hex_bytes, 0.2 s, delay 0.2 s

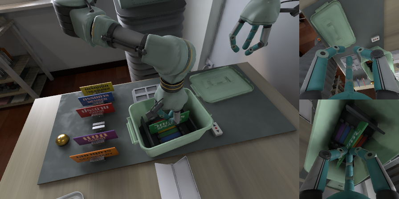R 38 429 280, 0 100 0, -36 0 93, 4, tips 0 -13 146, 7 5 146, -7 5 146. L 296 293 452, 0 100 0, 35 0 -94, 23, tips 0 20 146, 17 -10 146, -17 -10 146. Base. Camera 554, -5 76 64, 100 7 0

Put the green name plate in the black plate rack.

80380886E800800800FFF80080080080B80E8147F580E814800800800800800800D5C800800800800800800800800800800800800
